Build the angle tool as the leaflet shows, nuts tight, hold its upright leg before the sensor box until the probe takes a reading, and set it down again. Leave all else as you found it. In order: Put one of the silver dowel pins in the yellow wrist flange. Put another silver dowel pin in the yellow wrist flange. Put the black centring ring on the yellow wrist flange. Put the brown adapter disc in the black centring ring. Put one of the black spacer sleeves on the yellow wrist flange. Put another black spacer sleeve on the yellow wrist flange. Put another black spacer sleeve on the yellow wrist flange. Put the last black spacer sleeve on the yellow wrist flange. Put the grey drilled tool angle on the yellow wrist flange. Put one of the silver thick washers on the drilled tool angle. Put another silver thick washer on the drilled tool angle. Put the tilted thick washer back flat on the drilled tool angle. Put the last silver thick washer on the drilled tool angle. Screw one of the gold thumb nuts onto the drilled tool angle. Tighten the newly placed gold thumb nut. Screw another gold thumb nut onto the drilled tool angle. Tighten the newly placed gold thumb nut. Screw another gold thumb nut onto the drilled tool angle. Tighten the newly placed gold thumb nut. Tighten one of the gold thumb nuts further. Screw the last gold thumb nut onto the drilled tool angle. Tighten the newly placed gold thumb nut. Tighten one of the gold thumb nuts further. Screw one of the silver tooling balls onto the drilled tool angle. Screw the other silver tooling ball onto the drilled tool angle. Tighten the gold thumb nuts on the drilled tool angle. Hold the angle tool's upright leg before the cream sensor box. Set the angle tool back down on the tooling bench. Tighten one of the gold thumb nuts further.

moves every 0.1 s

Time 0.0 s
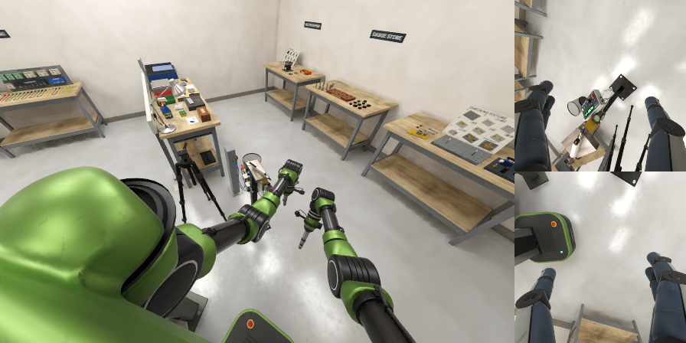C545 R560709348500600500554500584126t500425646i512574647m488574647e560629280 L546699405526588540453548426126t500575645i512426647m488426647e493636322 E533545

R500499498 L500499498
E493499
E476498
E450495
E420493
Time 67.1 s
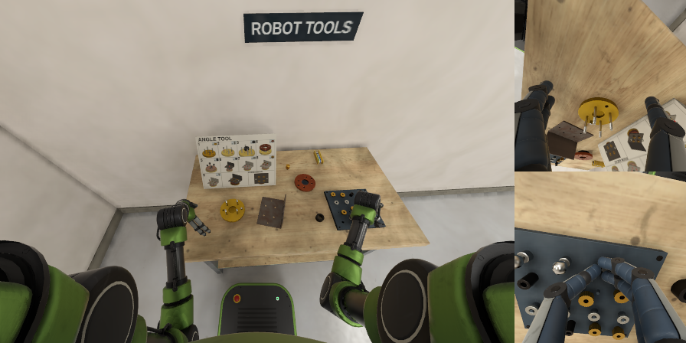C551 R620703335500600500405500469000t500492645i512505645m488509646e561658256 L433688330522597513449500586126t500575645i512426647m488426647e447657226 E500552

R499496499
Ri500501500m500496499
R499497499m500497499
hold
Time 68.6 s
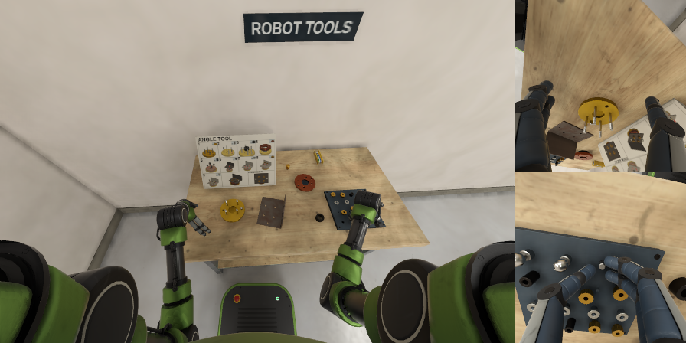C551 R620702335500600500405500469012t500485646i512514647m488514646e561658256 L433688330522597513449500586126t500575645i512426647m488426647e447657226 E500552

R499500495
R499501494
R499503495
R500503496
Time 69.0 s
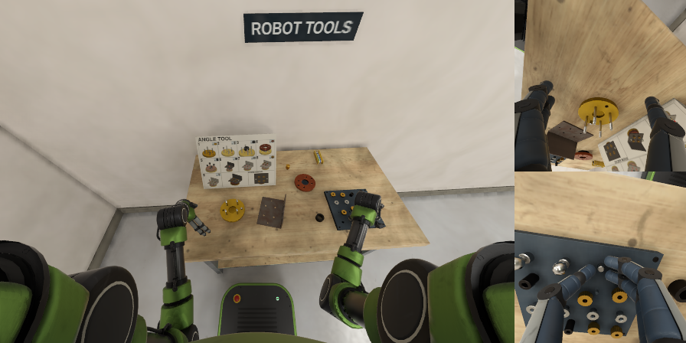C551 R620702334500600500405500469013t500485646i512514647m488514646e560658255 L433688330522597513449500586126t500575645i512426647m488426647e447657226 E500552

R500504497
R499503498
hold
R499501499
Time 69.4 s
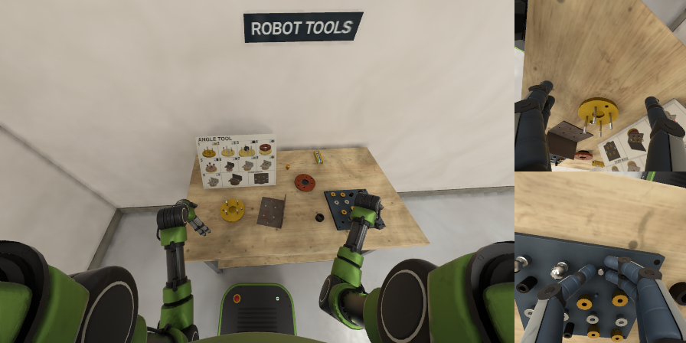C551 R620704334500600500405500469013t500485646i512514647m488514646e560658254 L433688330522597513449500586126t500575645i512426647m488426647e447657226 E500552

hold
hold
hold
Rt500500499
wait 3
Rt500503500i500497500m500497500
Rt500502499i500498499m500498499
Rt500507497i500494498m500494498
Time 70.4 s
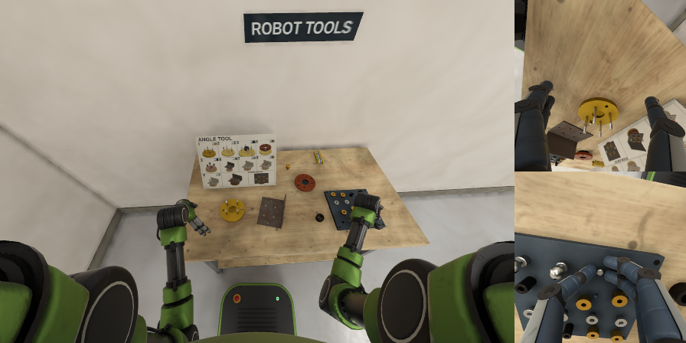C551 R620704334500600500405500469009t500486645i512513646m488512646e560658254 L433688330522597514449500586126t500575645i512426647m488426647e447657226 E500552

Rt500512495i500490496m500490496
Rt500512495i500490496
Rt500508497m500491497
Ri500497499m500489496
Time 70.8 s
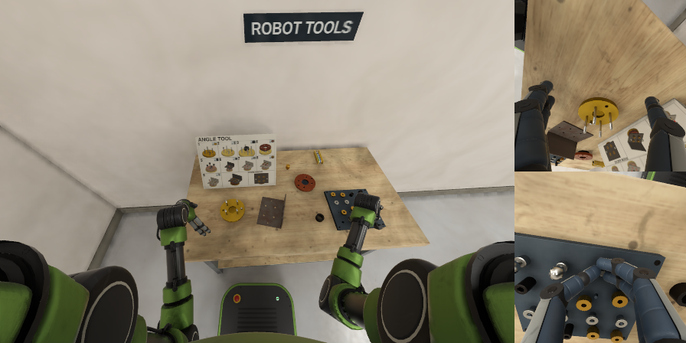C551 R620704334500600500405500469000t500492642i512504642m488511645e560658254 L433688330522597513449500586126t500575645i512426647m488426647e447657226 E500552

hold
Rt500507497
Ri500498500
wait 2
Rt500504501i500509503m500495500
Rt500505501
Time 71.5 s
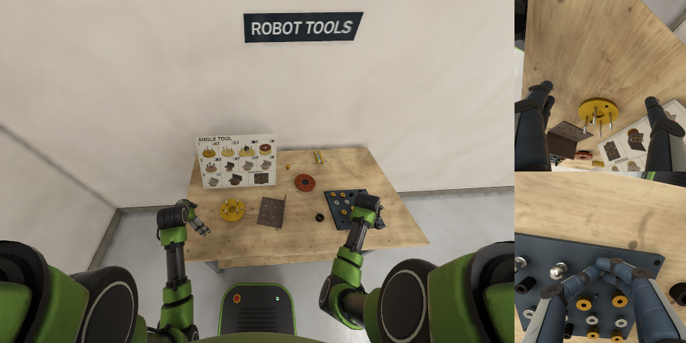C551 R620704334500600500405500469000t500492643i512504643m488510646e560658254 L433688330522597513449500586126t500575645i512426647m488426647e447657226 E500552

Rt500505501i500509503m500495500
Rt500505501i500507502m500494499
Rm500492498
Rm500490496
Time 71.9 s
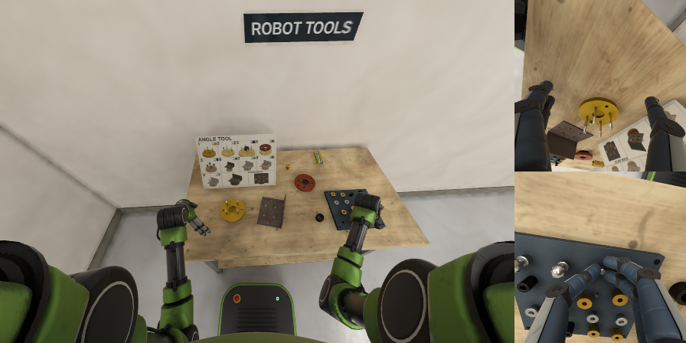C551 R620703334500600500405500469002t500493646i512513646m488512648e560658254 L433688330522597514449500586126t500575645i512426647m488426647e447657226 E500552

hold
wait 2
R499501499
R499500499
R499499499
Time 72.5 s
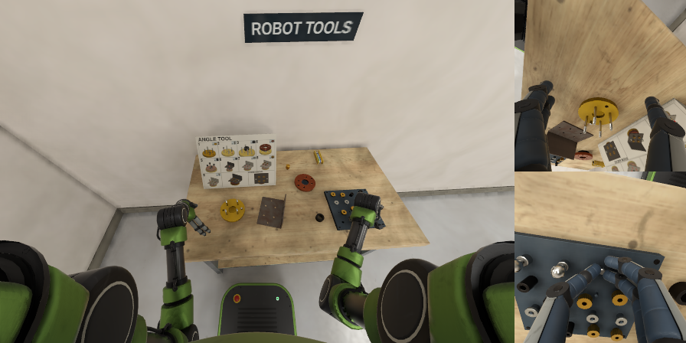C551 R620703334500600500405500469003t500492647i512515647m488511648e560658254 L433688330522597513449500586126t500575645i512426647m488426647e447657226 E500552

R500498499
R500496499
R500496499
R499496499
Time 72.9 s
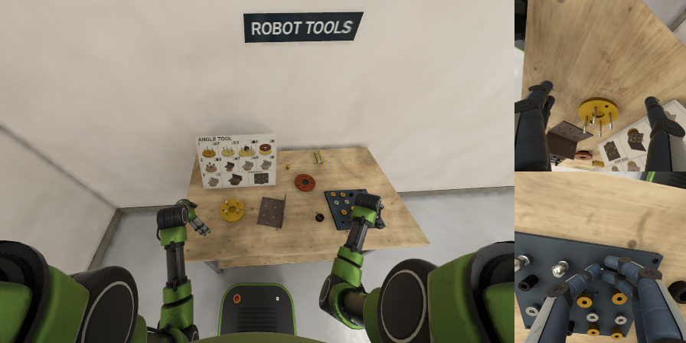C551 R620702334500600500405500469001t500493647i512515647m488508646e560658254 L433688330522597513449500586126t500575645i512426647m488426647e447657226 E500552

Rt500495499m500493497
Rt500495499m500493497
Rt500495499m500493497
Rt500497498m500494497
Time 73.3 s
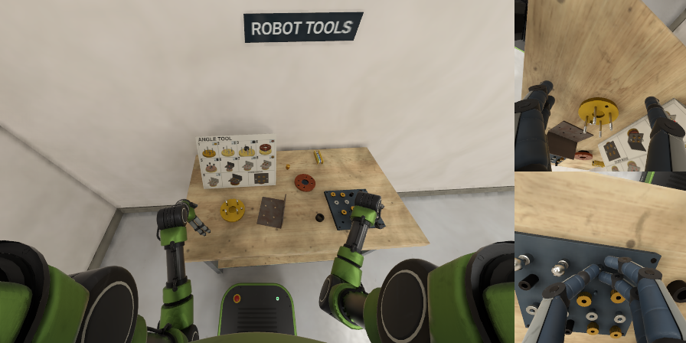C551 R620702334500600500405499469002t500490645i512515647m488504645e560658254 L433688330522597514449500586126t500575645i512426647m488426647e447657226 E500552

Rt500500498
Rt500502500
Rt500503501
hold
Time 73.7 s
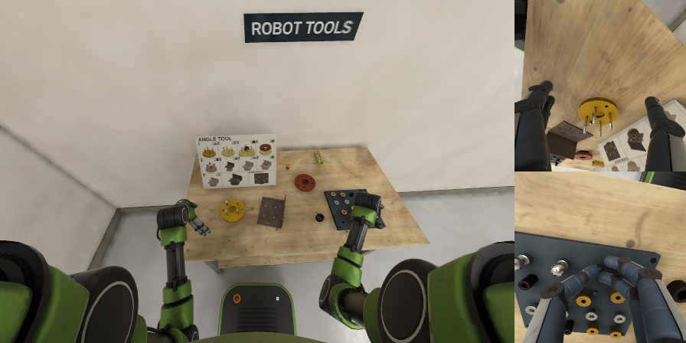C551 R620702334499600500405499469001t500490644i512515647m488503644e560658254 L433688330522597513449500586126t500575645i512426647m488426647e447657226 E500552

Rt500503501
R501497499t500504500
R500494499t500504500
R500489499t500504499
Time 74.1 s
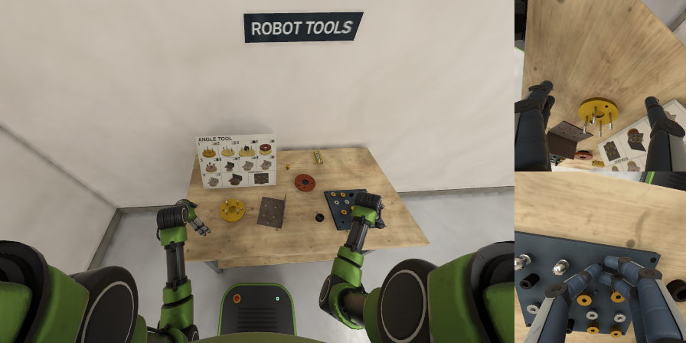C551 R620701334500600500405500469000t500493646i512515647m488502644e560658254 L433688330522597514449500586126t500575645i512426647m488426647e447657226 E500552

R499483500t500501499
R499478500t500500499
R499476500t500499499
R499478499
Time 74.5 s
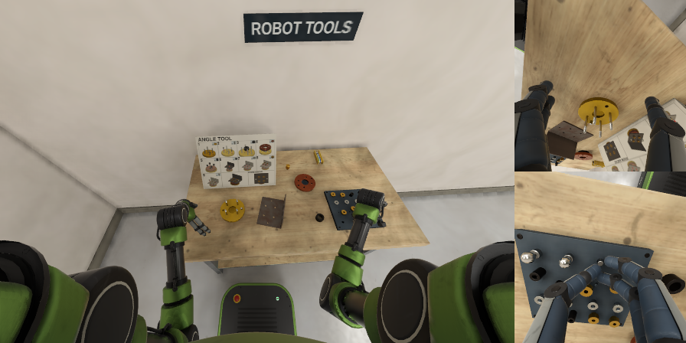C551 R620696334500600500405500469000t500492645i512515647m488501643e561658255 L433688330522597513449500586126t500575645i512426647m488426647e447657226 E500552

hold
hold
Rt500501500
hold
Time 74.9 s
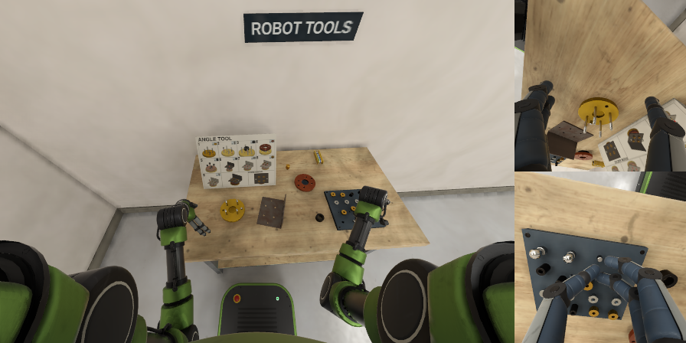C551 R619692334500600500405500469000t500492645i512515647m488501643e561658256 L433688330522597513449500586126t500575645i512426647m488426647e447657226 E500552

hold
R502498500t500489500i500504500m500518503
R506497500t500481500i500512500m500526503
R511497501500501500500t500474500i500520500m500530503
R515497502500502500500t500473500i500525500m500530501
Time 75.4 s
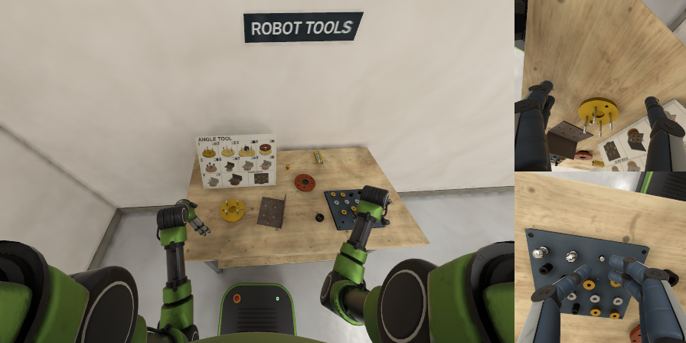C551 R621692334500600500405500469032t500474645i512525647m488523646e562657257 L433688330522597514449500586126t500575645i512426647m488426647e447657226 E500552

R519498504500503500500t500473500i500527500m500529500
R522498505500504500500t500473500i500528500m500529500
R524499506500504500500t500473500i500528500m500526500
R523500506500504499500t500478500i500521500m500524500
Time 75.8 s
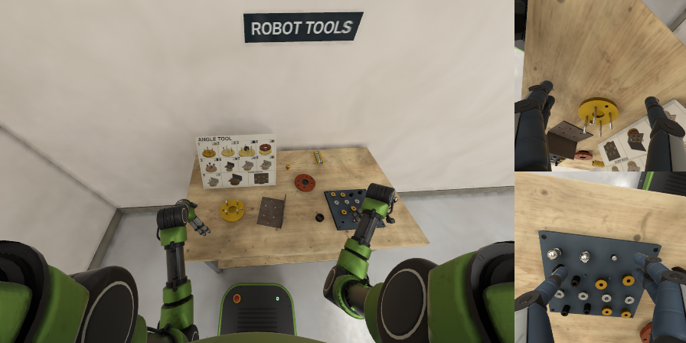C551 R627692336499600500404499473101t500440646i512559648m488558647e565656261 L433688330522597514449500586126t500575645i512426647m488426647e447657226 E500552

R523500505500504499500t500486500i500515499m500516499
R522501504501504499500t500492499
R519502503501504500500
R516505502500504500500t500499500
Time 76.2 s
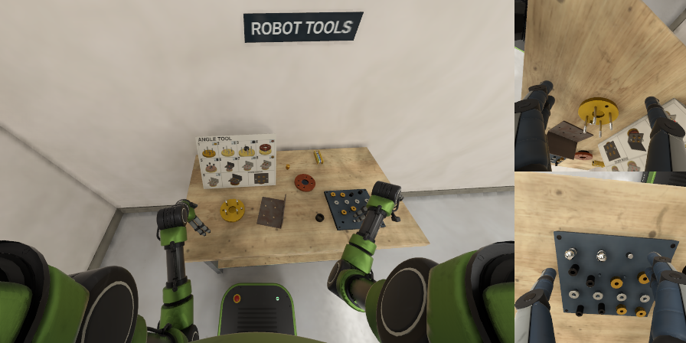C551 R634692337500600500403500477126t500425645i512574647m488574647e569655265 L433688330522597514449500586126t500575645i512426647m488426647e447657226 E500552

R512508501500504500500
R507513499500504500500
R503516499
R501518499500502499500
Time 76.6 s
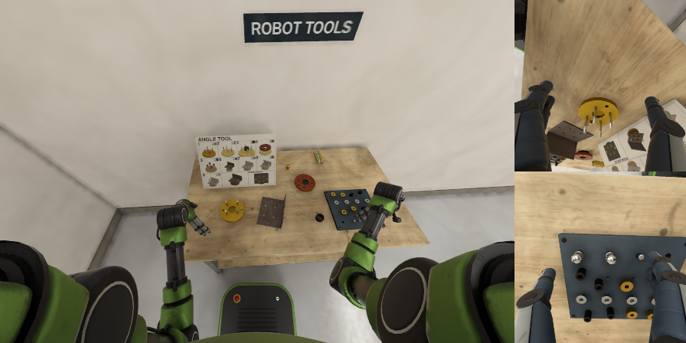C551 R638696338499600500402499481126t500425646i512574647m488574647e570654266 L433688330522597513449500586126t500575645i512426647m488426647e447657226 E500552

R500517499
R500513500500501499500
R499508500
hold
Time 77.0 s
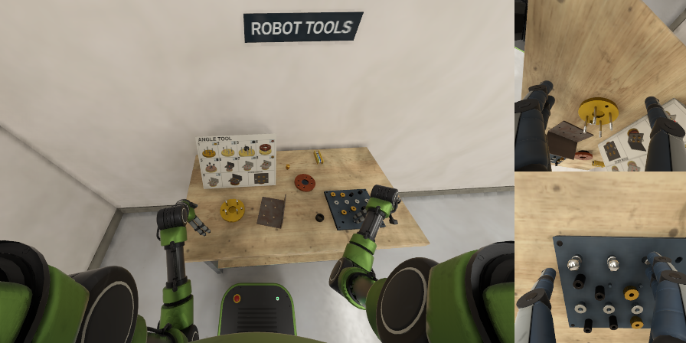C551 R638701338500600500402500482126t500425646i512574647m488574647e570655266 L433688330522597513449500586126t500575645i512426647m488426647e447657226 E500552

hold
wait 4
R499500499
hold
R499502499
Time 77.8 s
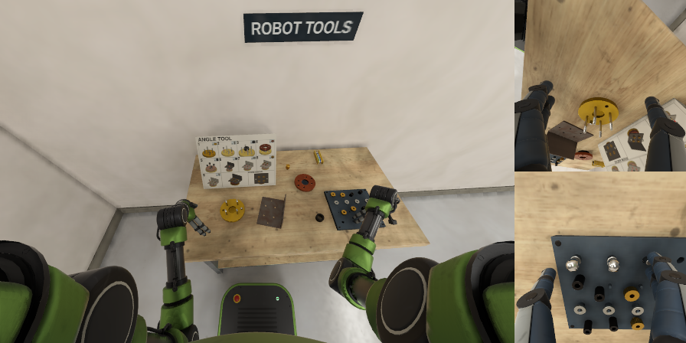C551 R638701338500600500402500483126t500425646i512574647m488574647e570655266 L433688330522597513449500586126t500575645i512426647m488426647e447657226 E500552

R499503499
R499504499
R499505499
R499505499
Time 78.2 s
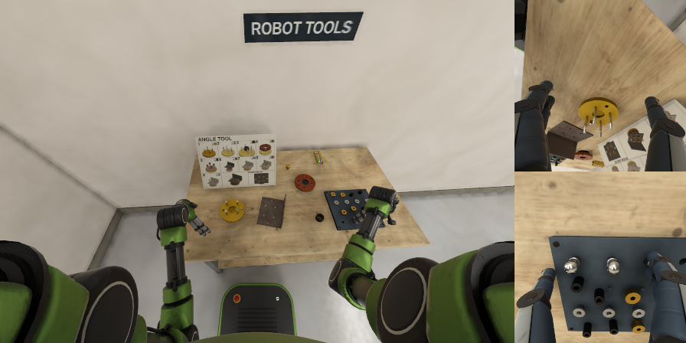C551 R638702338500600500402500483126t500425646i512574647m488574647e570655265 L433688330522597513449500586126t500575645i512426647m488426647e447657226 E500552

R500505499
R500505500
R499505500
hold
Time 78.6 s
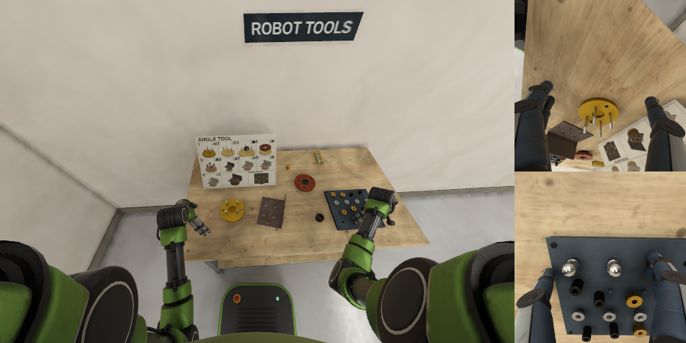C551 R638704338500600500402500483126t500425646i512575647m488574646e570655266 L433688330522597514449500586126t500575645i512426647m488426647e447657226 E500552

R499502499
Ri500499500
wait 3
Rm500500501
hold
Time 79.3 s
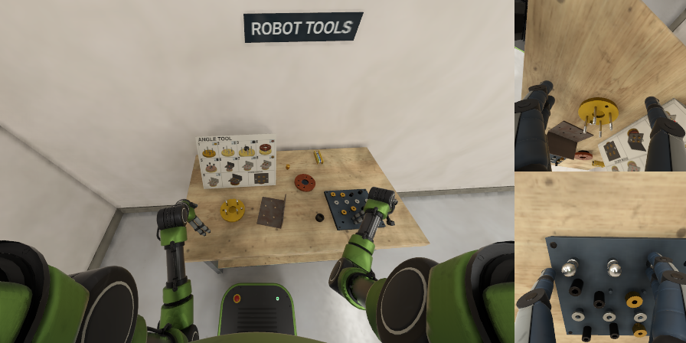C551 R638704338500600500402500483126t500425646i512575646m488574647e570655266 L433688330522597514449500586126t500575645i512426647m488426647e447657226 E500552

hold
R499500499t500500499m500499500
R499499499i500498501
R499498499
R499496500
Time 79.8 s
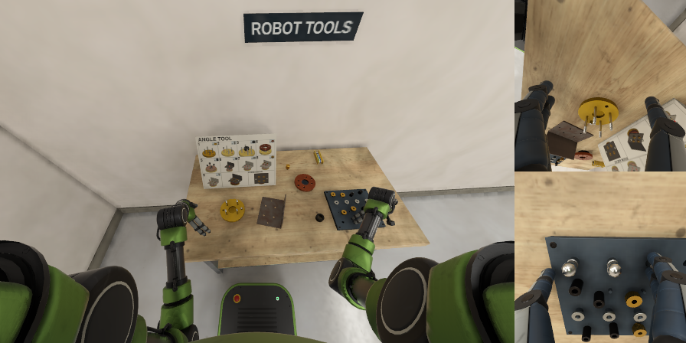C551 R638704338500600500402500483126t500425645i512574647m488574647e570655266 L433688330522597513449500586126t500575645i512426647m488426647e447657226 E500552

R499494500t500500501
R499493500
R499492500
R499491500
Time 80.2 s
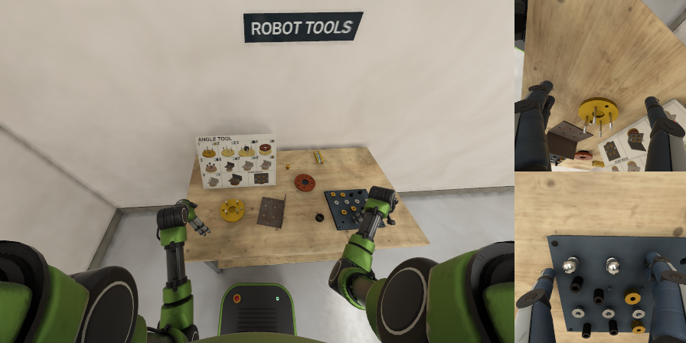C551 R637703338500600500402500482126t500425646i512573647m488573647e570655266 L433688330522597513449500586126t500575645i512426647m488426647e447657226 E500552

R499490499i500501500
R499490499m500501500
R499491499
R499492499
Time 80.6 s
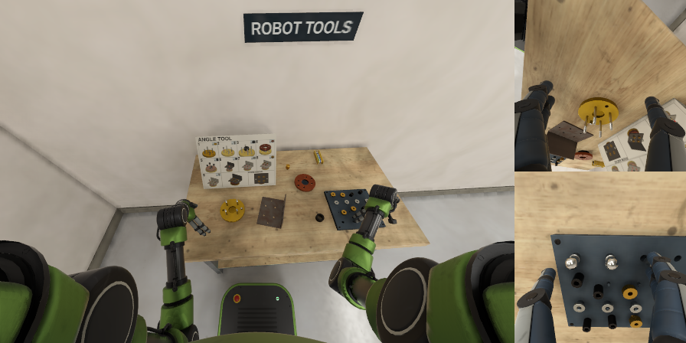C551 R637700338500600500402500483126t500425646i512574647m488574647e570655266 L433688330522597513449500586126t500575645i512426647m488426647e447657226 E500552

hold
hold
hold
Ri500500499m500499499
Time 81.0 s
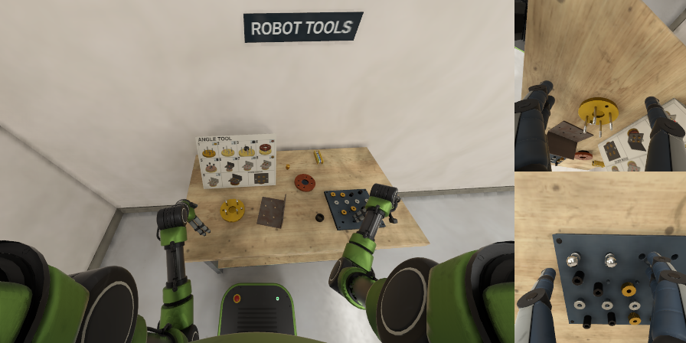C551 R637699338500600500402500482126t500425646i512574647m488575647e570655266 L433688330522597513449500586126t500575645i512426647m488426647e447657226 E500552

hold
hold
hold
R500498499
